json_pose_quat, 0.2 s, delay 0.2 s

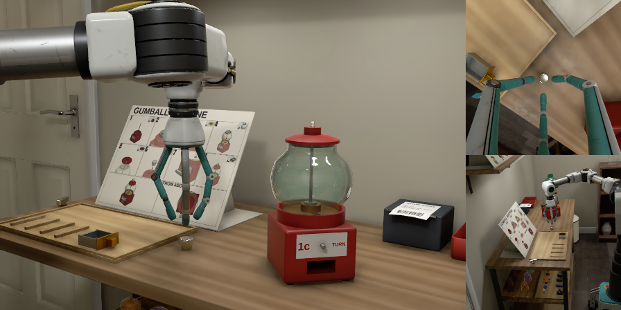R 570 -246 71, 0 0 -100, 33 -94 0, 42, tips 0 -27 200, 24 14 200, -24 14 200. Base. Camera -155 -1017 359, 74 65 -15, 66 -75 0
{"arm": {"position": [0.570, -0.246, 0.071], "rotation": [0.001, 0.986, 0.168, 0.002], "gripper": 0.042, "thumb": [0.000, -0.027, 0.200], "index": [0.024, 0.014, 0.200], "middle": [-0.024, 0.014, 0.200]}, "base": [0.000, 0.000, 0.000]}

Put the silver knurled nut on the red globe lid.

{"arm": {"position": [0.571, -0.246, 0.023], "thumb": [0.000, -0.026, 0.200], "index": [0.022, 0.013, 0.200], "middle": [-0.023, 0.013, 0.200]}}
